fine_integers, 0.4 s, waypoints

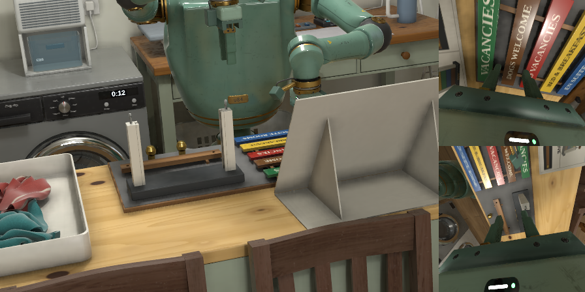R 558 -55 1153, 0 0 -100, 99 17 0, 39. L 542 127 930, 0 0 -100, -98 -18 0, 46. Camera 2184 -195 1550, -93 6 -35, 9 99 -7
55756,-5535,115269,-20205,-24043,-19,3900,54169,12651,92973,-24072,20168,41,4600

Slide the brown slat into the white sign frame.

55783,-5538,115233,-20205,-24042,-17,3900,54102,12459,88846,-24065,20181,44,4600
